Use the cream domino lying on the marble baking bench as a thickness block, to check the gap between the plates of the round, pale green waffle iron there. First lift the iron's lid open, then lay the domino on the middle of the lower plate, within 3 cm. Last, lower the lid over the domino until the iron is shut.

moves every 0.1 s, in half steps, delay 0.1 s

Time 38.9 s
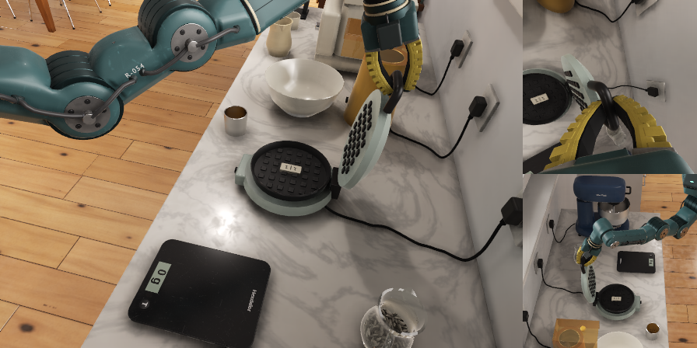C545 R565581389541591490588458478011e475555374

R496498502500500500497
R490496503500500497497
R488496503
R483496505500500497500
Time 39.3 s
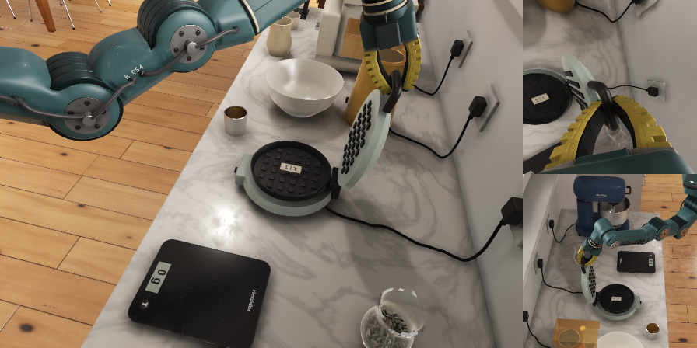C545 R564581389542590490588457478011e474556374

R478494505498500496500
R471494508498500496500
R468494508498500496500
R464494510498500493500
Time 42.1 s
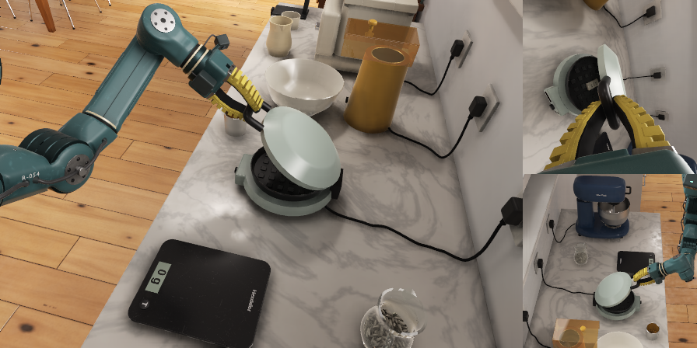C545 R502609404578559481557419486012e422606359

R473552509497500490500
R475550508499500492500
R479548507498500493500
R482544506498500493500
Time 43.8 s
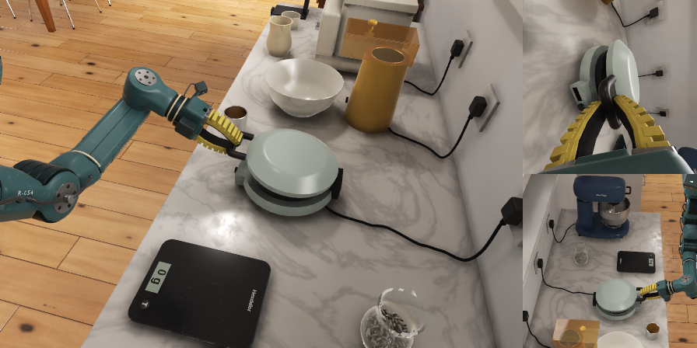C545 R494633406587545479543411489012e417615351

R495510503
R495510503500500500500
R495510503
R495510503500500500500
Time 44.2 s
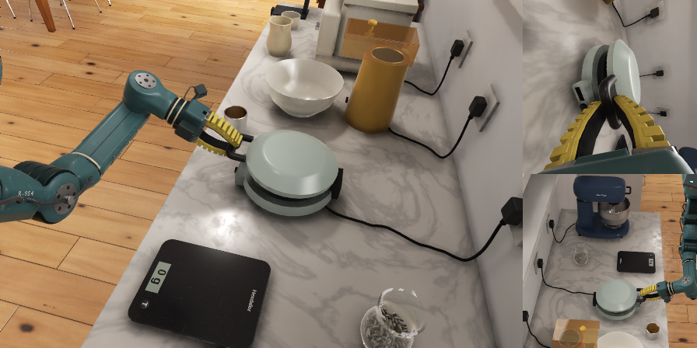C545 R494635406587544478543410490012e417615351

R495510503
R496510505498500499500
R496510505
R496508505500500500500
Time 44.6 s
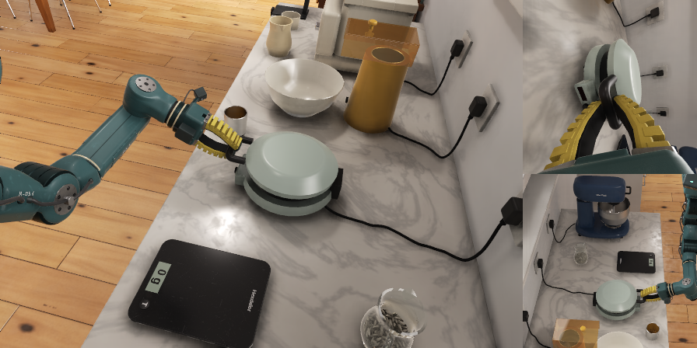C545 R493637406588543478541410490012e417616351

R496508505
R496508505
R496506505500500500500
R496506505
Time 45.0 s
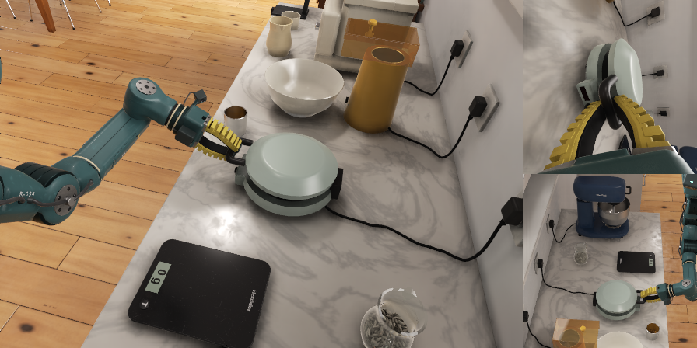C545 R493638406588542478541409490012e417616351

R496506505
R496506505
R496508505500500500500
R498500503
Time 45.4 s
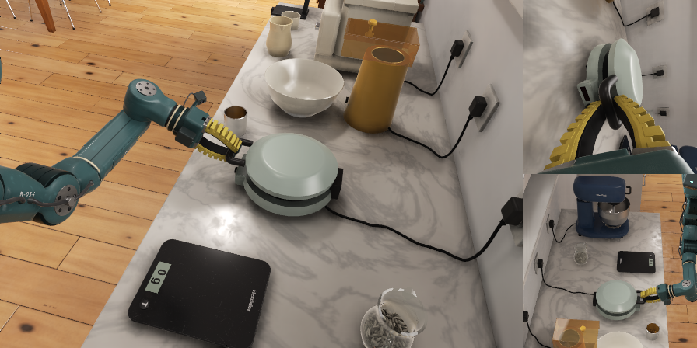C545 R493638406588541478540409490012e417616351

hold
hold
hold
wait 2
R499500502500500500500
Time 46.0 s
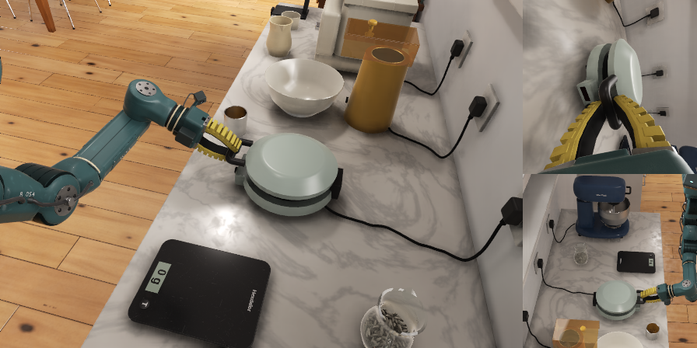C545 R493638407588541478540409490012e417616351

hold
hold
hold
R499500502500500500513
hold
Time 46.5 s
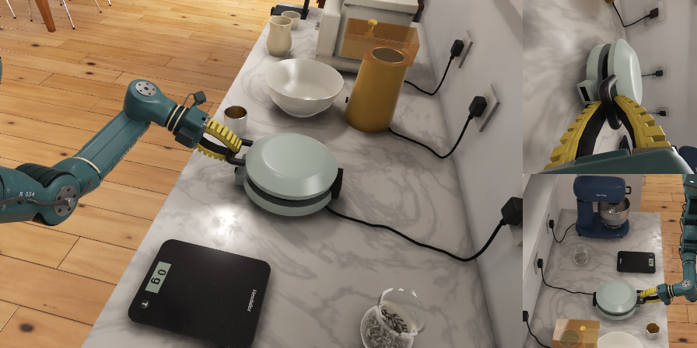C545 R493638406589541478540409491012e417616351

hold
hold
R501502498499500502517
hold
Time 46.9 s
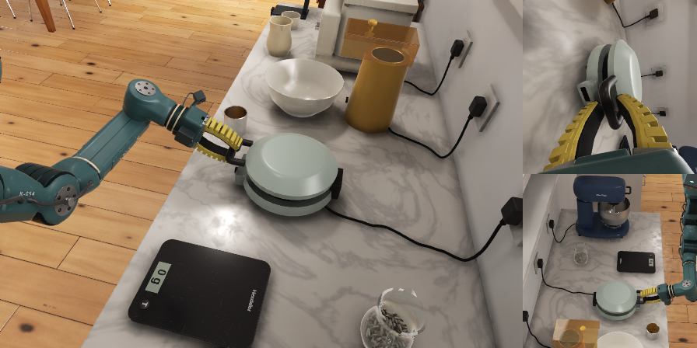C545 R493638407589541478540409491032e417616351

hold
hold
hold
R493500502
R485496503502500501500
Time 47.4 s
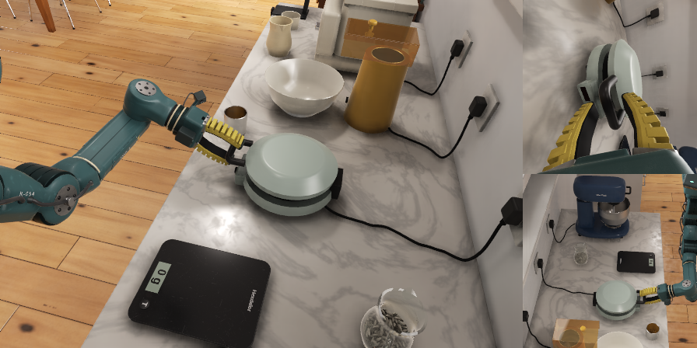C545 R493638407588541478540409491043e417616351

R474490507
R467486509
R458480510
R452476513500502500513
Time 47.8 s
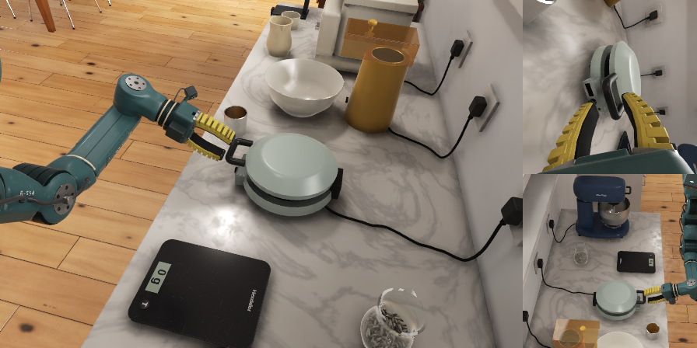C545 R487636408588542479541409490043e416616350

R448474514
R446474516500500500529
R446474513
R449474513500500500520
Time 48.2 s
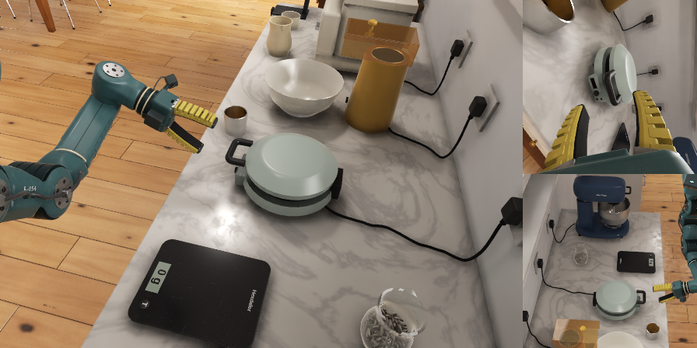C545 R475630411588542479541409490075e415615351

R454478512
R464484510
R477490507
R486494504
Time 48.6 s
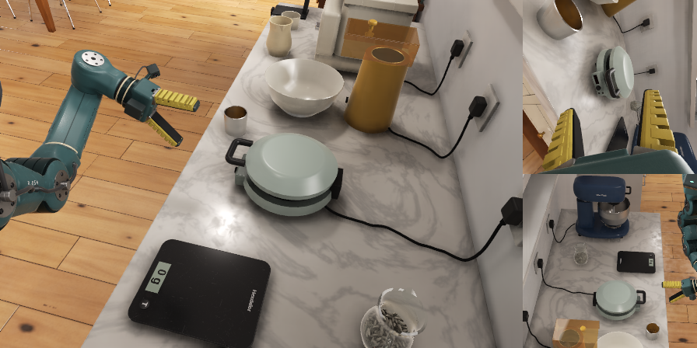C545 R466626413588542479540409490092e413614353

hold
hold
hold
R500500500
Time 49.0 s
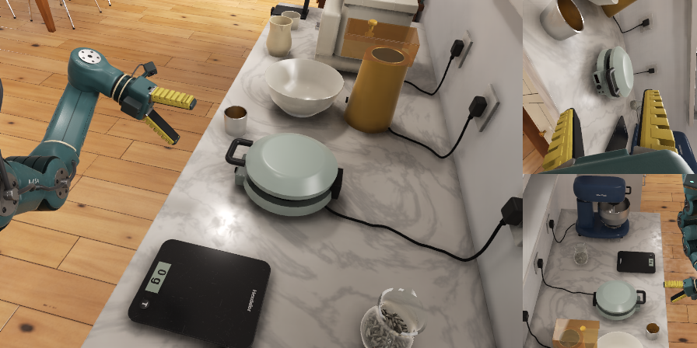C545 R465626414588542479541409490092e413614354

hold
hold
hold
hold
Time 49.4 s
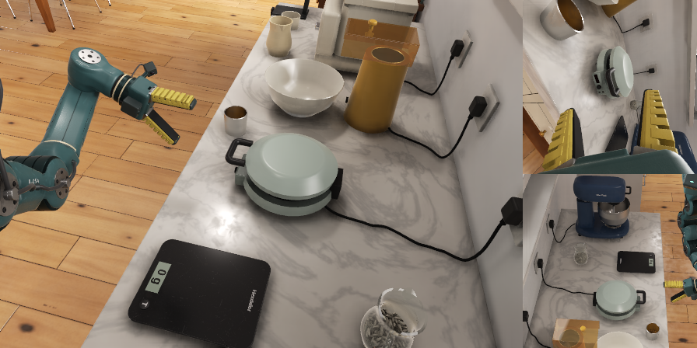C545 R465626414588542479541409490092e413614354

hold
hold
hold
hold
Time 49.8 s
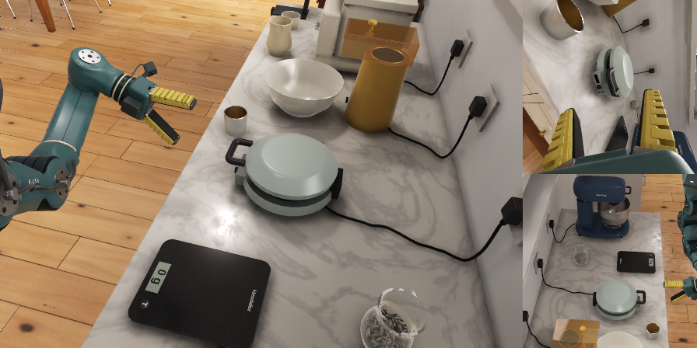C545 R465626414588542479541409490092e413614354

done
